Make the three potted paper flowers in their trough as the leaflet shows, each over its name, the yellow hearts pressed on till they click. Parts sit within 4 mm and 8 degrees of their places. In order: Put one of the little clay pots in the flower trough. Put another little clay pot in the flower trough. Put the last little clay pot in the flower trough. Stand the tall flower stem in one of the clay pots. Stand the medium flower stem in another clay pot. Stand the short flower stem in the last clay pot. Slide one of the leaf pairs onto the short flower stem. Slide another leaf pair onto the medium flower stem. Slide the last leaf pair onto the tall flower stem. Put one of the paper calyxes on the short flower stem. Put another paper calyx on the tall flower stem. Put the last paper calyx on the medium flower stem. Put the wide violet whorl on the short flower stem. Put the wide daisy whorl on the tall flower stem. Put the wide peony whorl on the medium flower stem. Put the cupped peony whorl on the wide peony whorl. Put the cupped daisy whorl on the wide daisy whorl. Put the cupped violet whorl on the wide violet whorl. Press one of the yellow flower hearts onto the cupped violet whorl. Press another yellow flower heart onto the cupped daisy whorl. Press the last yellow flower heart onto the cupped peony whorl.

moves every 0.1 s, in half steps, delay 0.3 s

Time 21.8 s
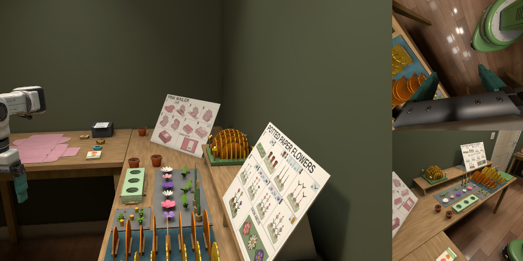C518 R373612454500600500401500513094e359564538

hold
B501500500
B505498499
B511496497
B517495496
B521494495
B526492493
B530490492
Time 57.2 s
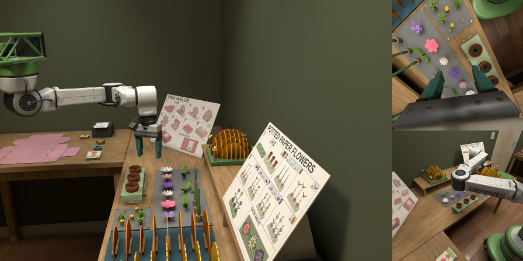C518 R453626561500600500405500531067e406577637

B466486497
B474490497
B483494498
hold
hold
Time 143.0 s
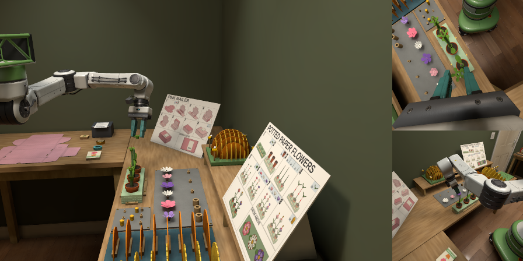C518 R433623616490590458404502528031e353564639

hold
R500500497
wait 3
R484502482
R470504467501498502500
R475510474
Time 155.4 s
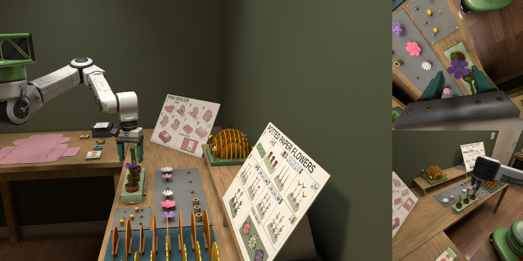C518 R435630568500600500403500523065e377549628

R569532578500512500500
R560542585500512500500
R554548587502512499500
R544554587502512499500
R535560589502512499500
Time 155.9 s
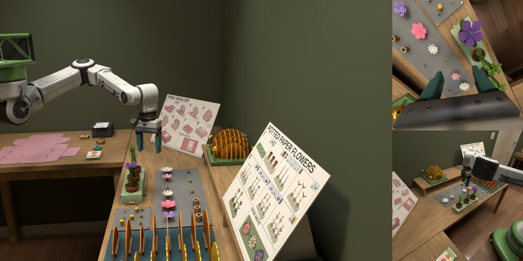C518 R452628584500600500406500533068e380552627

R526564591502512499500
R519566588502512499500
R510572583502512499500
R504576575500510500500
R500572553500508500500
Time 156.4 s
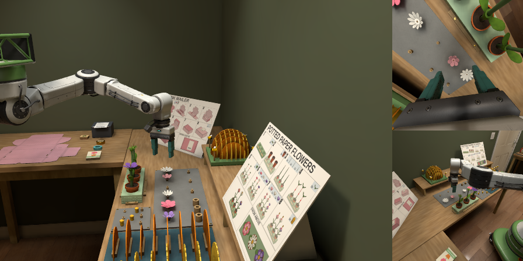C518 R463644610500600500410500544068e381566629

R499558528502506499500
R497534510502504499500
R500512503
hold
hold
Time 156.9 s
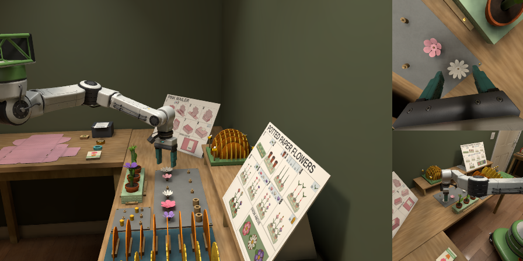C518 R463660623500600500414500551068e381576629

hold
R502512499
R502526499500500500491
R499522498
R499510498
hold
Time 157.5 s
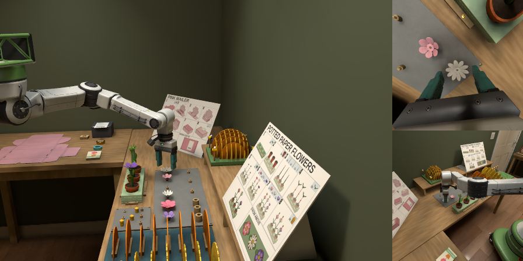C518 R464662624500600500414500551068e381577629

hold
R500498500
hold
hold
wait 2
R500498500500500500496
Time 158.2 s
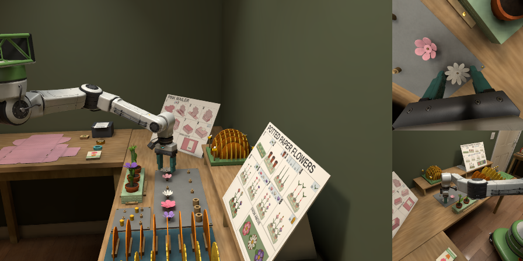C518 R463665624500600500414500551059e382579628

hold
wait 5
R500500500500500500497
R500500500500500500490
hold
hold
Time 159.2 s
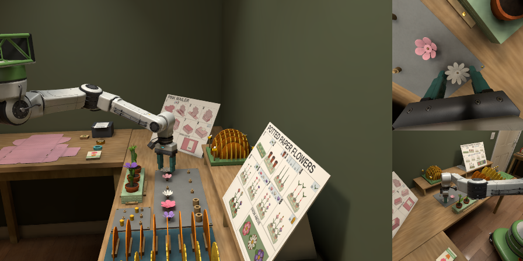C518 R464665624500600500414500551055e382579628

R499500498500500500504
hold
hold
R500500500
hold
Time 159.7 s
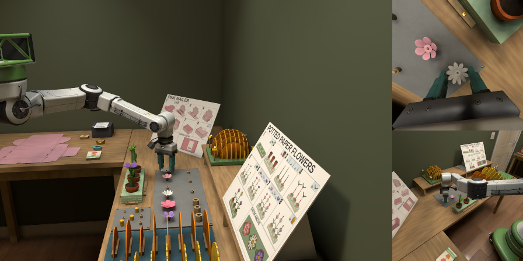C518 R463665624500600500414500551049e382579628

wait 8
R500482500
R499462498
R491434492
R482416483
R472404473
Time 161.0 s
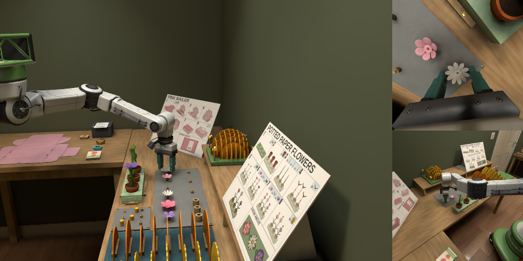C518 R463664624500600500414500551055e382578629

R463406465
R458410459
R455414454
R452418451
R448420449
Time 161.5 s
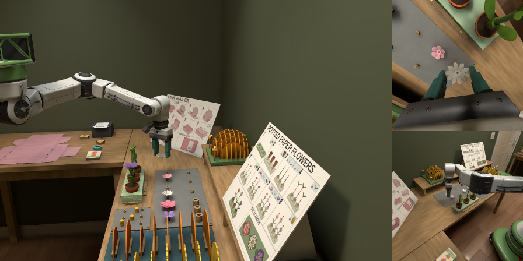C518 R458643618500600500414500551055e375565632

R447422447
R446424446
R444434447
R448448449e470472500
R462478461e482508509
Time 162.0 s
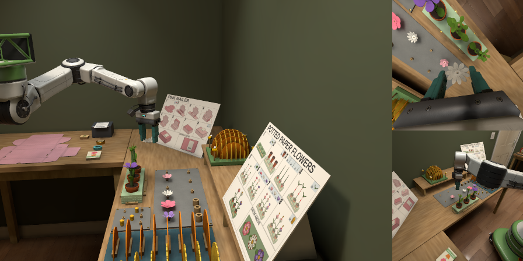C518 R445620604501600501414500551055e364547633

R477506477e493526510
R490516490
R498512497
hold
hold
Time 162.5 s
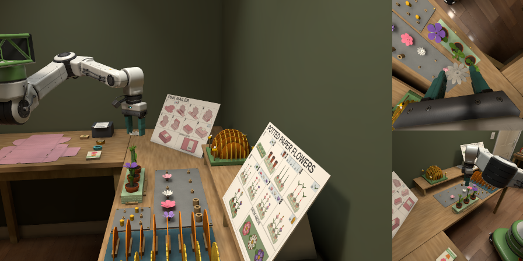C518 R436613594500600500414500551055e359545634

hold
R484510482
R470520467500502500500
R477522473
R492520489
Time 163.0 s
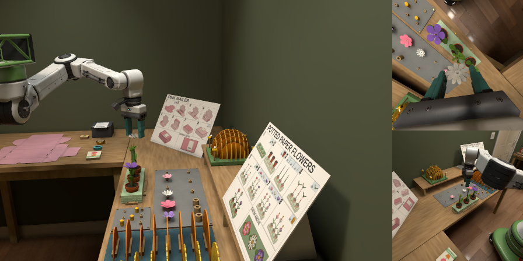C518 R435615594500600500414500551055e359547634

R499516498
R500514500
R500508500
hold
hold
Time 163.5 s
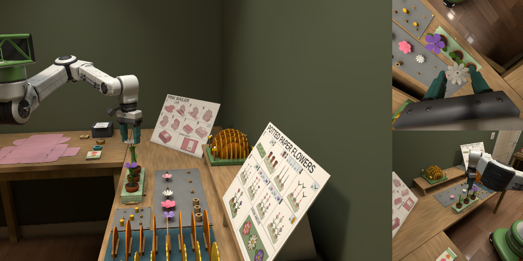C518 R431620589500600500415500552055e359549635

R500510500
R500520500
R500518500
R500508500500500500511
hold
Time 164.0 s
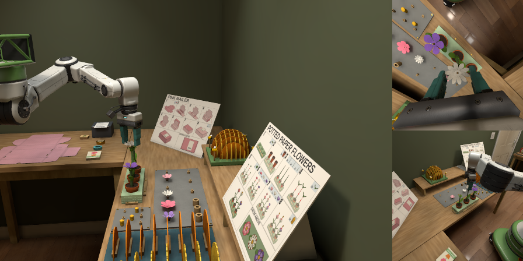C518 R431622590500600500415500552055e359550635

hold
hold
hold
hold
R499482498
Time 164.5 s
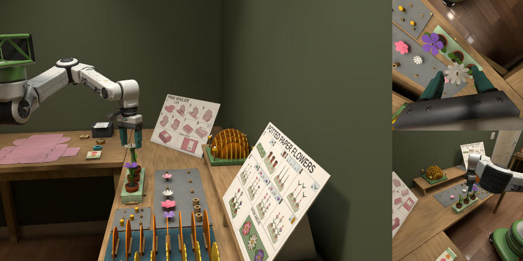C518 R431624590500600500415500552066e360551635

R502462496500502500500
R512446483500506500500
R526444468500510500500
R543474444500512500500
R559512425500514500500
R564542419500516500500
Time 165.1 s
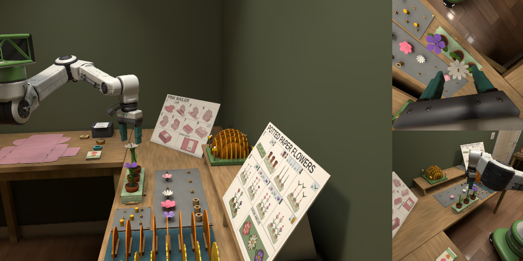C518 R432617588500600500416500553066e360547634

R562552420500516500500
R560562424500516500500
R559568425499516498500
R557570429499516498500
R553574432499514498500
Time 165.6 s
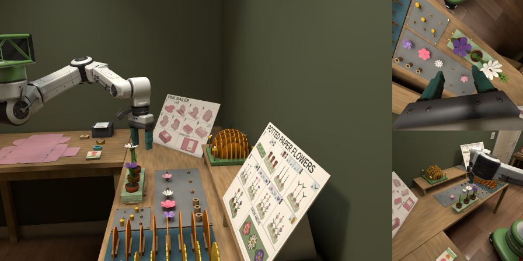C518 R447620571500600500423500564066e381550626

R552576433502514499500
R549580435502516499500
R545586440499516498500
R540590450499514498500
R527580467499512498500
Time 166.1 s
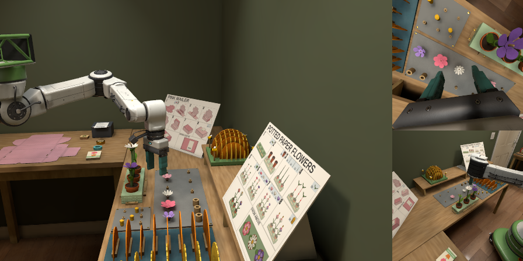C518 R462639553500600500432500574066e402563612

R517564482500510497500
R506536495
R502514499
hold
hold
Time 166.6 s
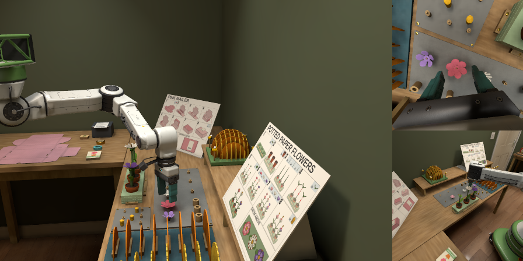C518 R471660542500600500442500581066e412577600

R500510500
R500520500500500500492
R500520500
hold
hold
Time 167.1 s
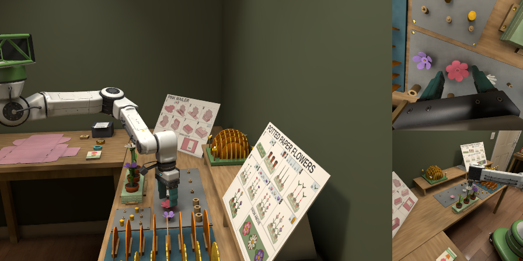C518 R471663542501600500442500582066e412578600

hold
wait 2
R499502498500500500496
hold
R500502500500500500497
hold
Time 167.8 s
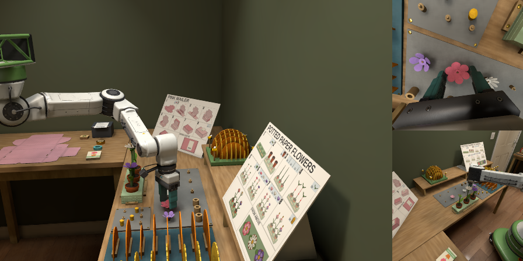C518 R471665542501600500442500582058e412580600

R500500500
hold
hold
R500484500
R498462501
R494430512500500500503
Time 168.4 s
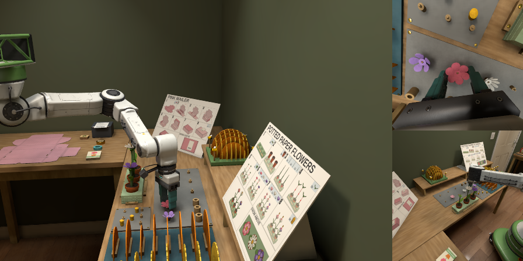C518 R471665542501600500442500582051e413580600

R488410527
R478402547
R469408561
R463416573
R462422579
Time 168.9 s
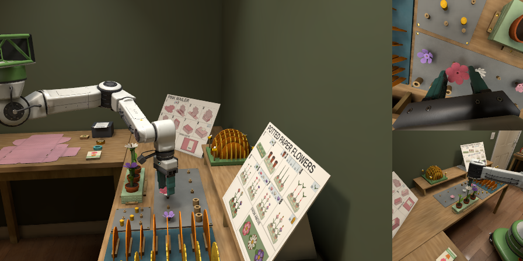C518 R469650546501600500442500582052e410572603

R459428584
R458432587
R458438590
R456440591
R455444592
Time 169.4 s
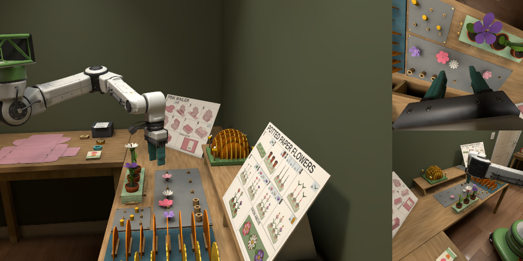C518 R458628568501600500442500582054e391556621

R453448594
R453456596
R451464600
R452482599
R456504591
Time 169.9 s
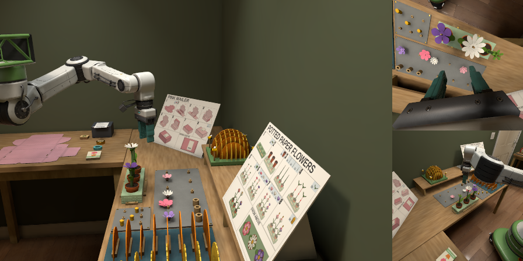C518 R447615589501600500442500582054e373549630

R469532564
R483548533
R496538511
R500518503
hold
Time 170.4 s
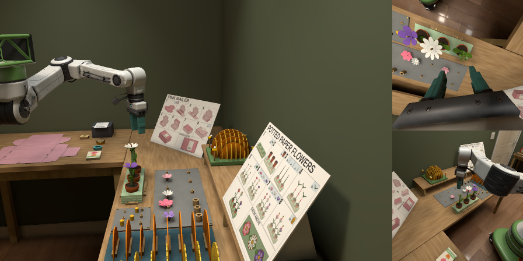C518 R435617610501600500443500582054e353551637

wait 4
R500500500
hold
hold
R524510482500490500512
R549524462500478500500
R568536441500468500500
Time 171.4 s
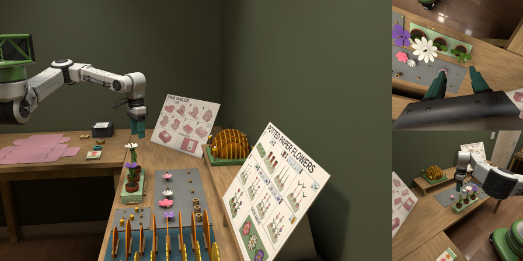C518 R435619611501600500442500582054e353552637

R571540428500462500500
R571544418500462500500
R565546413500462500500
R556548409499460498500
R550550407500460497500
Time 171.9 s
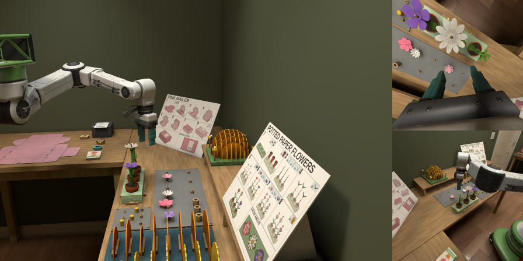C518 R448626601500600500427500568064e369555633

R541552406502460499500
R535554401500462500500
R528556401499462498500
R519560403499460498500
R511566406500460500500
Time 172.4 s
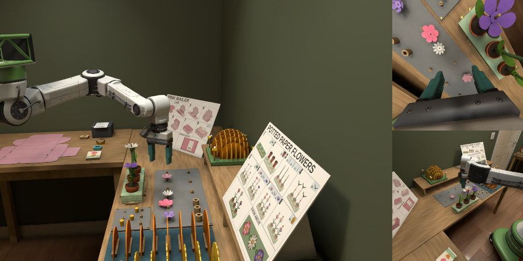C518 R463639578500600501408500539066e391563622

R505572414500462500500
R500570440500468500500
R497560467499478498500
R497536487499488498500
hold
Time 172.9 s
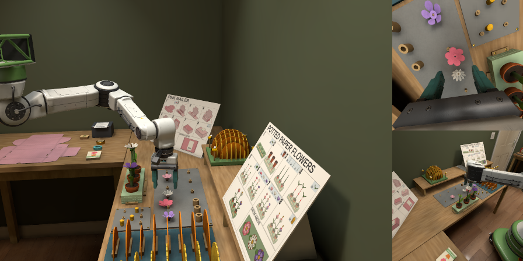C518 R468656553500600500400500505066e406574608

hold
hold
R500514500
R500526500500500500486
R500522500
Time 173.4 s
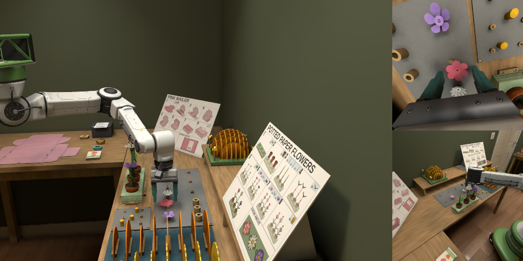C518 R468664549500600500400500494066e408579605

hold
R500502500
hold
hold
hold
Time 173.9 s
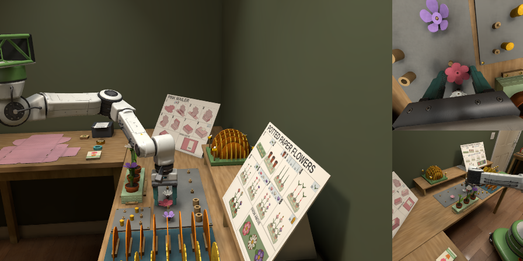C518 R468668549500600500400500494053e409582605

hold
R499482498
R498460501
R498432507
R494412515
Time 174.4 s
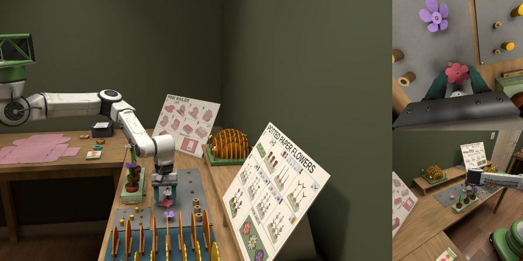C518 R468668549500600500400500494052e409582605

R486404528
R478406544
R472412556500498500500
R469418564
R466426571
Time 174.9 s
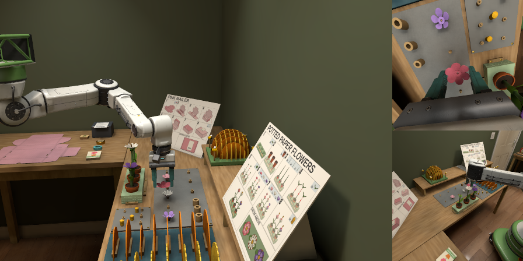C518 R466648553501600500400501494052e405571609

R464432575
R461436578
R461440580501498502500
R460444583
R460448586
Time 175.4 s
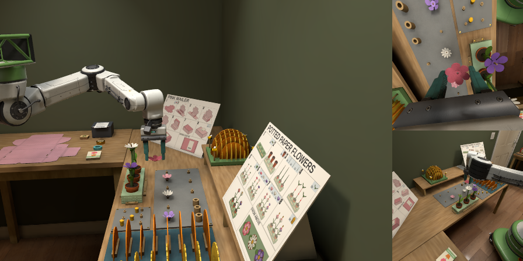C518 R456627572501600500400501493052e387555624

R458454590
R457458588498498501500
R456466591
R455474592
R456496591
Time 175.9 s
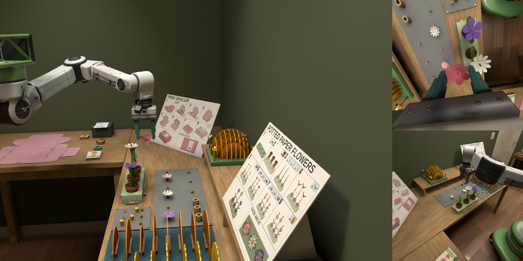C518 R445615592501600500400501492052e371549631

R460518583
R474540555
R487546525
R496536505
R500518503
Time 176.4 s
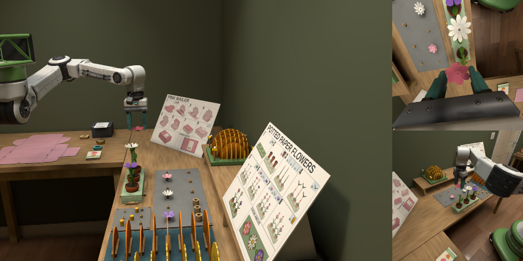C518 R434613615500600499400500491052e352549637

hold
hold
hold
R485514481
R472528466500502500500
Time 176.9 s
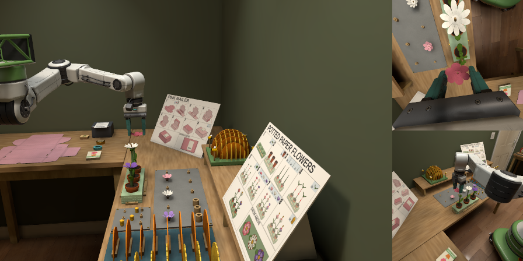C518 R433620616500600500400500491052e350553638

R477530473
R492520489500502500500
R499516498
R500514500
R500508500
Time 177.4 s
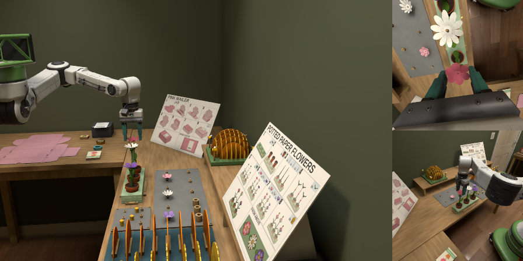C518 R429625612500600500400500492052e348554639

R500502500
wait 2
R500510500
R500520500
R500518500
R499508498500500500511
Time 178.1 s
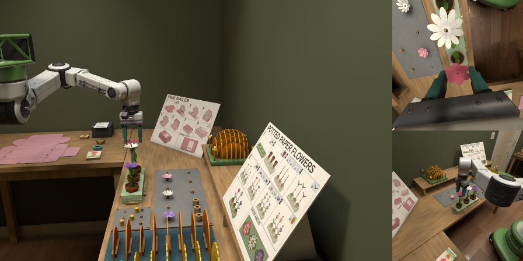C518 R429627612500600500400500493052e348556639

hold
hold
hold
hold
hold
